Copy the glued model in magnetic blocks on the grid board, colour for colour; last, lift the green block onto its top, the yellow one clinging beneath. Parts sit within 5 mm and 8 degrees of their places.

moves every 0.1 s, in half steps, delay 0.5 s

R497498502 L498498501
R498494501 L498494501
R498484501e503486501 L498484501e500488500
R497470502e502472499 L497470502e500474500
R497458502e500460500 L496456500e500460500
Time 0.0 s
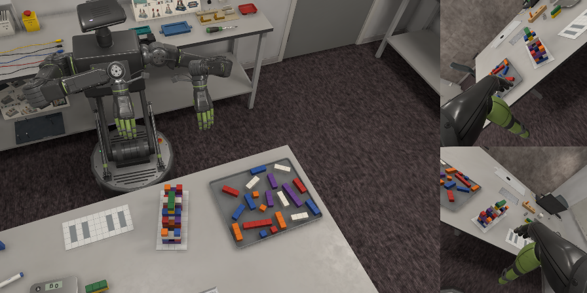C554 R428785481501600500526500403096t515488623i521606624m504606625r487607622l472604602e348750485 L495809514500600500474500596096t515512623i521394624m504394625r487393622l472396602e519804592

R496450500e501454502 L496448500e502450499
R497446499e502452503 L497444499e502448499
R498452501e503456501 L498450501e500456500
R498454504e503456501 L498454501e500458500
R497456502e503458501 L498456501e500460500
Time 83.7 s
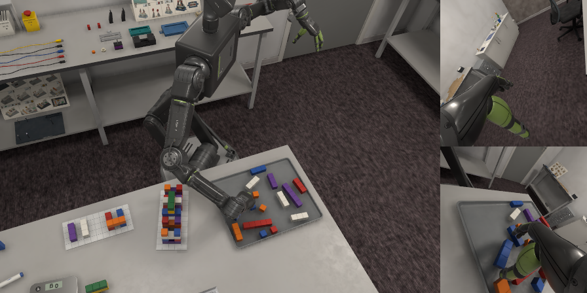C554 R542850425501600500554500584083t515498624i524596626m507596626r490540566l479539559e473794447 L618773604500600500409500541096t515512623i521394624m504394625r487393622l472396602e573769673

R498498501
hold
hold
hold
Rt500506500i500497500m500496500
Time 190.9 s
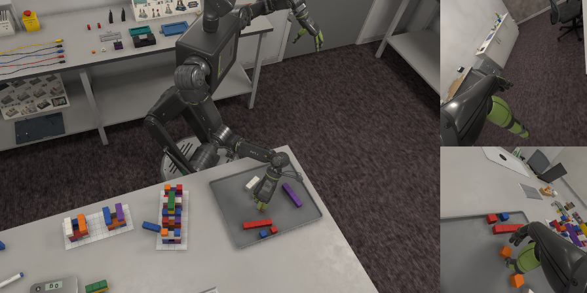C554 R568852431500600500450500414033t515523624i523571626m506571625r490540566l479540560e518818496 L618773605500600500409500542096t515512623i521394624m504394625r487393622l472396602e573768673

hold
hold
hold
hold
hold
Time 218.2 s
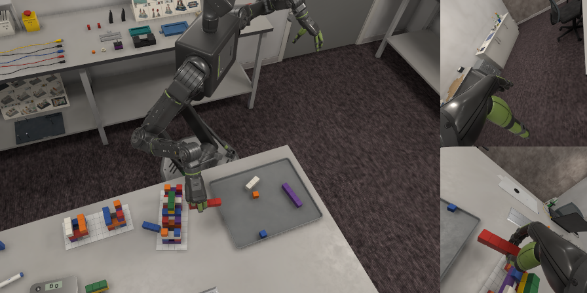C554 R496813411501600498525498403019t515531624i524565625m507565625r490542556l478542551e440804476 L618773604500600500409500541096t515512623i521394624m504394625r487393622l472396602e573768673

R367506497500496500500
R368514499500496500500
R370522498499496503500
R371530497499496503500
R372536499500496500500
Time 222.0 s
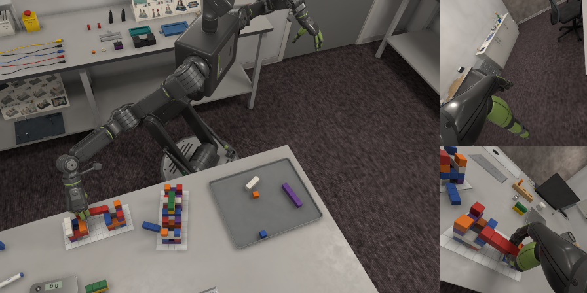C554 R386840410500600496532496405019t516531624i524565625m507564625r490543556l478542550e421792493 L617773605501600500409500541096t515512623i521394624m504394625r487393622l472396602e573768673

Rt500499500i500499500m500499500
Rt500498500i500502500m500502500
Rt500497500i500504500m500504500
Rt500492500i500509500m500508500r500499502l500499501
Rt499492500i500508500r500498506l501498505
Rt499495500i500503500m499504500r500499504l500499504
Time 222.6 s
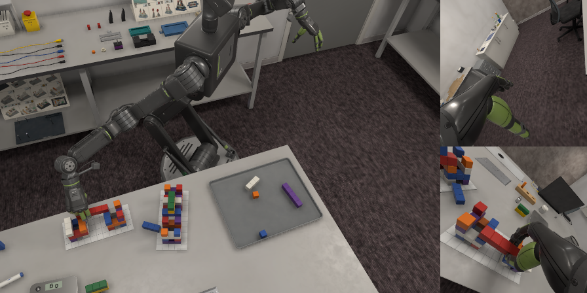C554 R386840410500600496536496407020t516530624i524565625m507564625r490543556l478542550e420791492 L617773605501600500409500542096t515512623i521394624m504394625r487393622l472396602e573768673

R503496501t499499500r500497504l501498504
R503490501r500498504l500499504
R501480502l500499504
R501466502
R503456501r500501502
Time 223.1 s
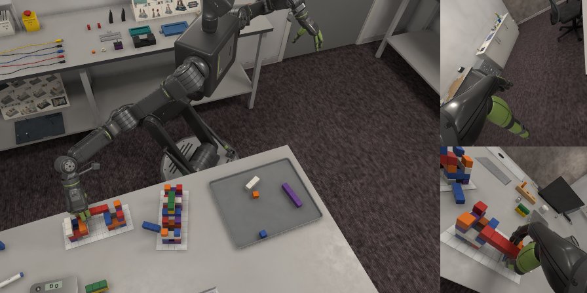C554 R386840410499600496536497407038t516521624i524574625m507573626r490541559l479540554e420791492 L617773604501600500409500542096t515512623i521394624m504394625r487393622l472396602e573768673

R518454503l501500501
R543456509500498500500
R573460516500494500500
R602464521500486500500
R618466524502480499500
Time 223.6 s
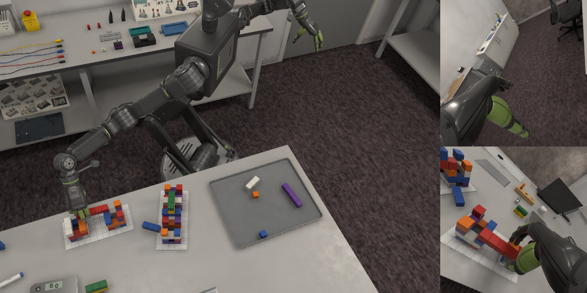C554 R386835410499600496536496407038t515521624i524573625m506573625r490539564l478539559e420790493 L617773604501600500409500541096t515512623i521394624m504394625r487393622l472396602e573768673

R625466524502474499500
R623468525501470497500
R623468525501468497500e512516509
R623466525502468499500e511514498
R625468524502466499500
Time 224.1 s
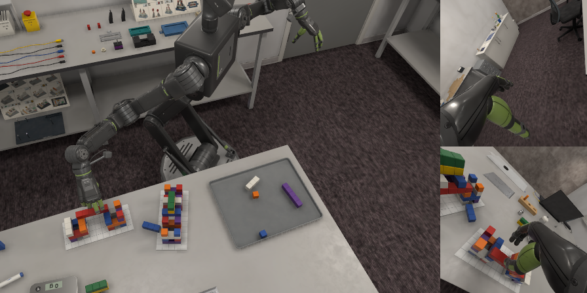C554 R404825414499600496543497410038t515521624i524573625m506573625r490540566l479539560e420793502 L617773605501600500409500541096t515512623i521394624m504394625r487393622l472396602e573768673

R625472524503466498500
R625476524503468498500
R626484526502468499500
R626492526502468499500
R626502526502468499500
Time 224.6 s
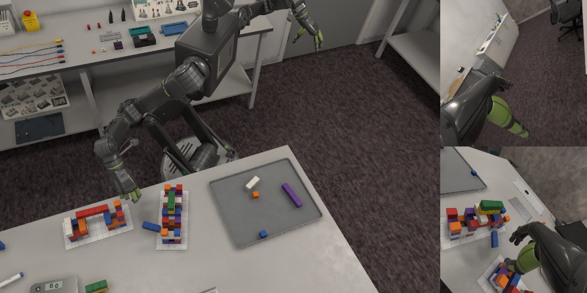C554 R436816421499600496566497425038t515521624i524573625m506573625r490540566l479539560e423797507 L617773605501600500409500542096t515512623i521394624m504394625r487393622l472396602e573768673

R625510524501466497500
R622522523501466497500
R620536523502468499500
R618546524500468500500
R615550523499468498500
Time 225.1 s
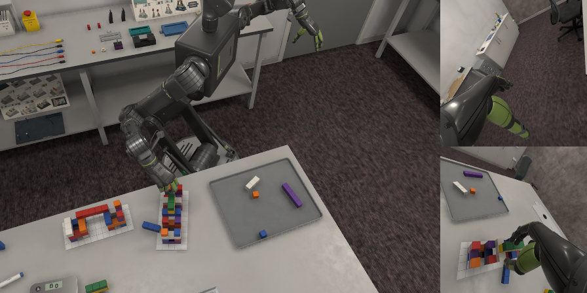C554 R470812428500600498585499447038t515521624i524573625m506573625r490540566l479539560e424799501 L617773605501600500409500541096t515512623i521394624m504394625r487393622l472396602e573768673

R615550523501468497500
R615552523502468499500e553520449
R614552521500468500500e562520448
R614552521499468498500
R615552523499470498500
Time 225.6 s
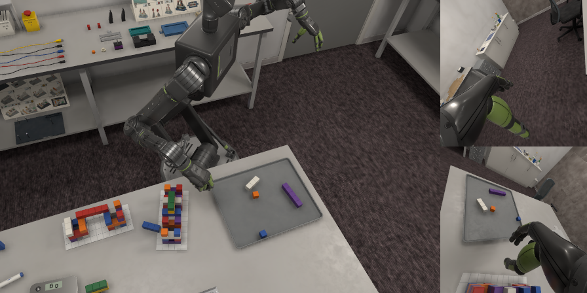C554 R499819434500600498596499472038t515521624i524573625m506573625r490540566l479539560e431802490 L617773605501600500409500541096t515512623i521394624m504394625r487393622l472396602e573768673

R613550524500474500500
R610550522500480500500
R604548520499486498500
R583544517499492498500
R554538511499496498500e550522509
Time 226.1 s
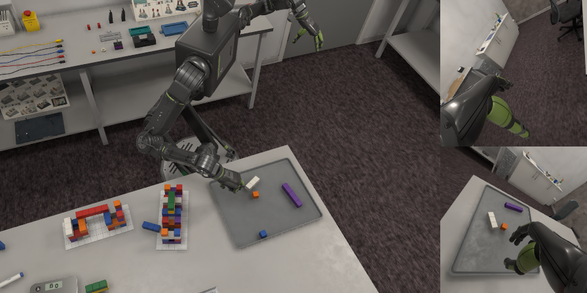C554 R533835441500600499600500505038t515521624i524573625m506573625r490540566l479539560e445807475 L618773604500600500409500542096t515512623i521394624m504394625r487393622l472396602e573768673

R526526505
R510512501
hold
hold
R497498499
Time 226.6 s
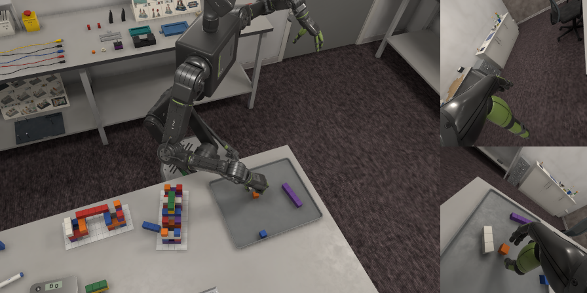C554 R559847447500600499598501519038t515521624i524573625m506573625r490540566l479539560e467812468 L618773604500600500409500542096t515512623i521394624m504394625r487393622l472396602e573768673

R497508499
R497528499501500497500
R496540500
R498534501
R498522501
hold
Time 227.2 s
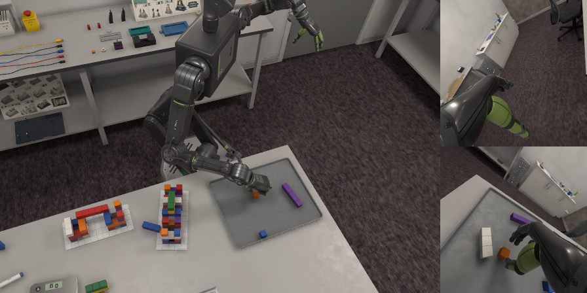C554 R562850447500600499598500519038t515521624i524573625m506573625r490540566l479539560e471814469 L618773604500600500409500541096t515512623i521394624m504394625r487393622l472396602e573768673

R497502499
R499498498
hold
hold
Rt500505500i500496500m500495500
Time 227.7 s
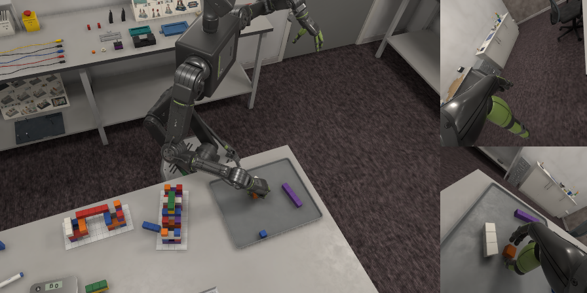C554 R561858447501600499598499520038t515521624i524573625m506573625r490540566l479539560e470815471 L618773604500600500409500541096t515512623i521394624m504394625r487393622l472396602e573768673

hold
Rt500505500i500496500m500495500
Rt500504500i500496500m500495500
Rt500504500i500496500m500495500
Rt500504500i500496500m500494500
Rt500499500i500496500m500499500
Rt500505499i500498500m500497499
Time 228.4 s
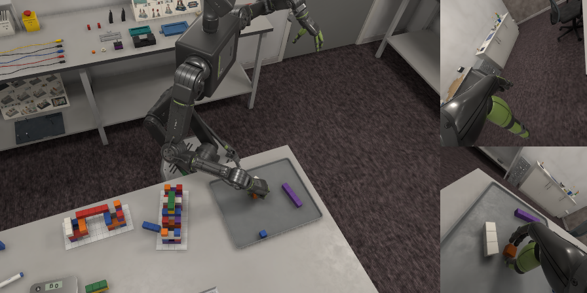C554 R561858447501600499598499519031t515524624i524570625m506569626r490540566l479539560e470815471 L618773604500600500409500542096t515512623i521394624m504394625r487393622l472396602e573768673

Rt501518495i499494498m500492496r500500498l500501498
Rt503529489i498489496m499487494r500500497l500500497
R498498501t503531488i498486495m499485493l501500497
R498486501i498485495m499484493r500500497l501500497
R498472501r500500497
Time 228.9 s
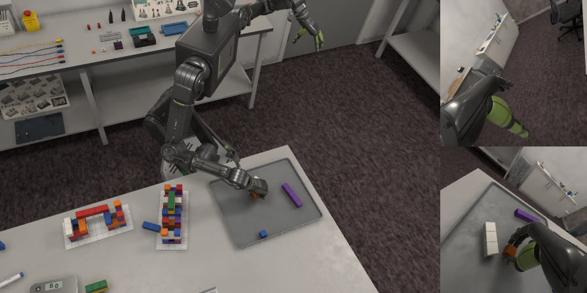C554 R561858447501600499598499519023t515527625i524565625m506564626r490540566l479539560e470815471 L618773605500600500409500541096t515512623i521394624m504394625r487393622l472396602e573768673

R499462498l500500498
R496454498r500500497l500500498
R479446489501502502500
R456440478500508500500r499501498l500501498
R426440463502518499500e442482501
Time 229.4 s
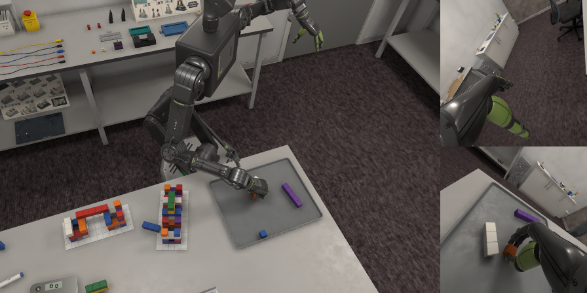C554 R561857447501600499598499520019t516530624i523564625m506564625r491540562l479539556e470815471 L618773604500600500409500541096t515512623i521394624m504394625r487393622l472396602e573768673

R401442450500530500500e427482515
R389444446501544502500r500501499l500501499e422482527
R388444447501554502500e429488537
R389444449501560502500
R388444452501564502500t502530488r500501499l500501499
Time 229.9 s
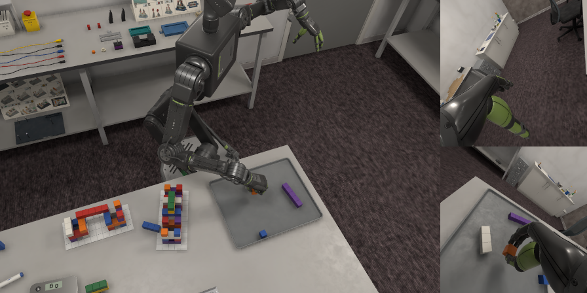C554 R557844445501600499599499517019t516530624i523564625m505563625r490540558l479540553e466812467 L618773604500600500409500541096t515512623i521394624m504394625r487393622l472396602e573768673

R386444453501564502500
R385444454499564503500
R386444455499564503500
R386446455501564502500
R381454456501566502500
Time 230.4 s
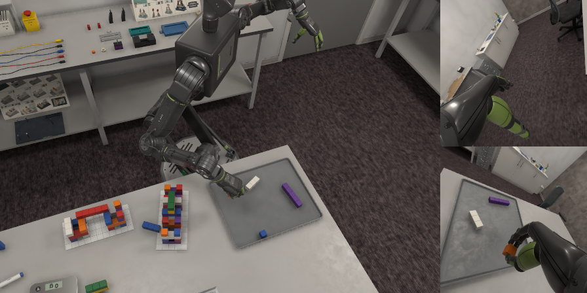C554 R529829431502600499597498476019t516530624i523564625m505563625r490541557l478541552e447808475 L618773604500600500409500542096t515512623i521394624m504394625r487393622l472396602e573768673

R379462457501564502500
R375478462501564502500
R372494464501564502500
R368504469501566502500
R367510471499566503500
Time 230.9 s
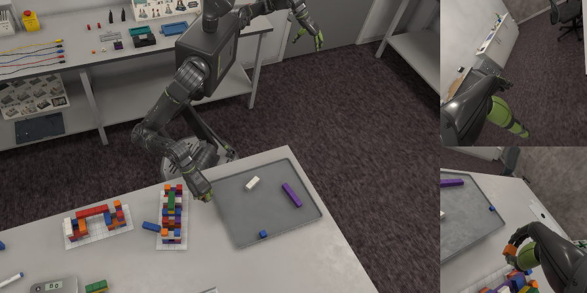C554 R498814419501600499567498426019t515530624i523564625m505563625r490542556l478542551e438806484 L618773605500600500409500541096t515512623i521394624m504394625r487393622l472396602e573768673

R367518474499564503500
R369524478501564502500
R369528482500566500500
R368530485500566500500
R368532488501564502500
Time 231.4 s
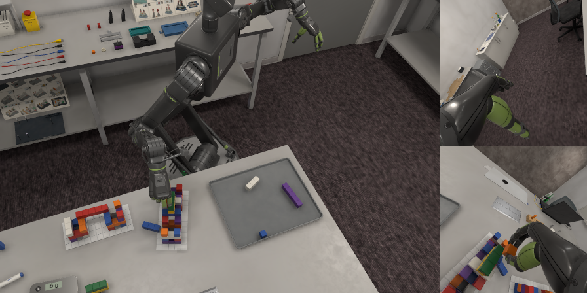C554 R464809410501600499514499401019t515530624i523564625m505563625r490542556l478542551e435806489 L617773605500600500409500542096t515512623i521394624m504394625r487393622l472396602e573768673

R366530489501564502500
R367530490499564503500
R368528495499564503500
R367528497501558502500
R369528501501548502500
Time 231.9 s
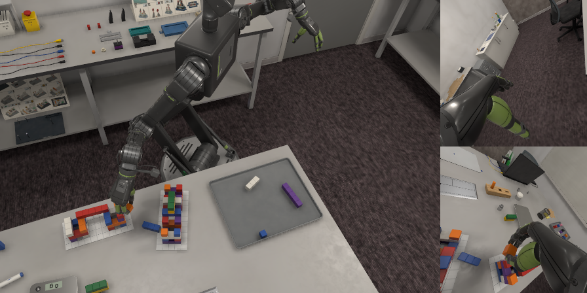C554 R429815404502600499456500410019t515530624i523564625m505563625r490542556l478542551e434806492 L617773605501600500409500542096t515512623i521394624m504394625r487393622l472396602e573768673

R374530502500534504500
R387532504500522504500
R423536505501512502500
R460536504
R485524502499502503500
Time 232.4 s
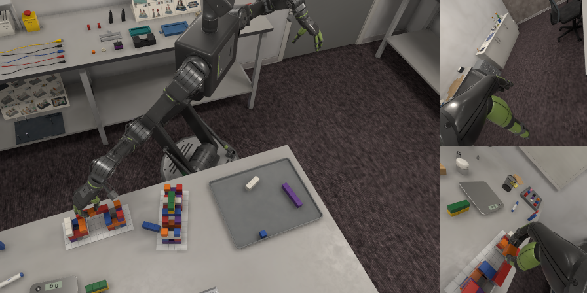C554 R393822402502600499415501448019t515530624i523564625m505563625r490542556l478542551e433802484 L617773604501600500409500542096t515512623i521394624m504394625r487393622l472396602e573768673

hold
hold
hold
hold
R501498502
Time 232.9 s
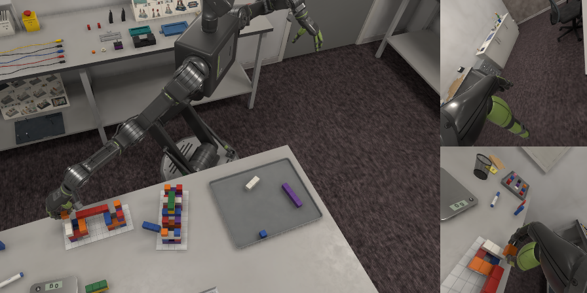C554 R369831403502600499407502464019t515530624i523564625m505563625r490542556l478542551e429794478 L617773604501600500409500542096t515512623i521394624m504394625r487393622l472396602e573768673

R504498502
hold
hold
R503496501
hold
hold
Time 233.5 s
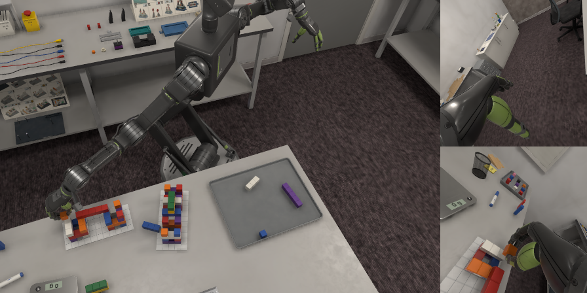C554 R368832403501600499406500465019t515530624i523564625m505563625r490542556l478542551e429795478 L617773604501600500409501541096t515512623i521394624m504394625r487393622l472396602e573768673

R503514501500496500500
R503528498498492501500
R504530500
R502522499
R503514501500498500500t501530488m500485494r500501500
R503506501
hold
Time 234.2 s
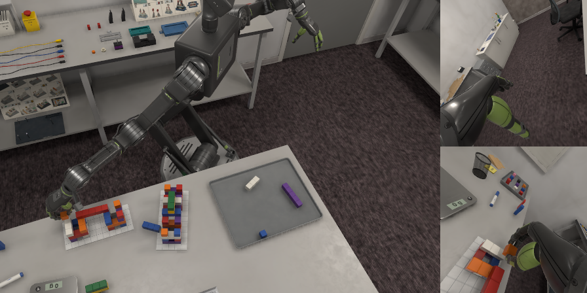C554 R368832403501600499407500465019t515530624i523564625m505563625r490542556l478542551e430795478 L617773604501600500409501541096t515512623i521394624m504394625r487393622l472396602e573768673

R502500499
hold
hold
R503498501
hold
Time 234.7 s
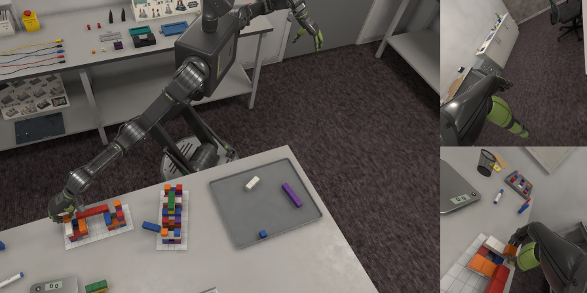C554 R368839403501600498408500461019t514530624i523564625m506564626r490543556l478542551e431797479 L617773604501600500409500542096t515512623i521394624m504394625r487393622l472396602e573768673

Rt502515496i499493498m500492497
Rt500499500i500499500m500499500
Rt500498500i500502500m500502500
R503498501t500497500i500504500m500504500
Rt500495500i500507500m500507500r500499502l500499501
Rt501495500m500506499r500498504l501497503
Rt501497500i500502500m500503499r500499503l500499504
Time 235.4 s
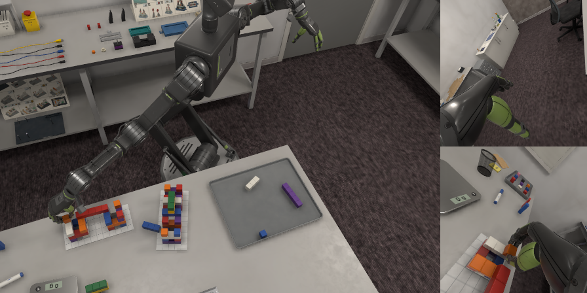C554 R368839403501600498408500461020t514529624i523564625m506564626r490543556l478542551e431797479 L617773604501600500409500542096t515512623i521394624m504394625r487393622l472396602e573768673

Rr500499506l500499503
R503490501m500499500l501499505
R503478501r500499505l501499504
R502466499r500500502l501500503
R502458499r500500502
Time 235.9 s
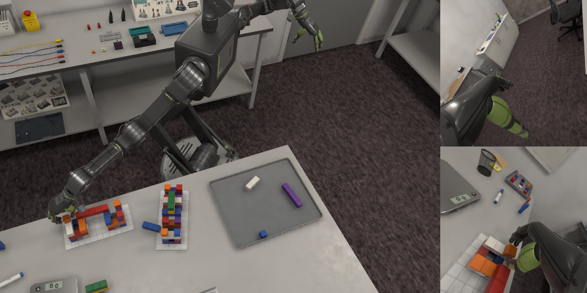C554 R368839403501600498408500461034t514523624i523571625m506571625r490541559l478540553e431797479 L617773604501600500409500541096t515512623i521394624m504394625r487393622l472396602e573768673

R503464501l500500501
R501480502
hold
hold
hold
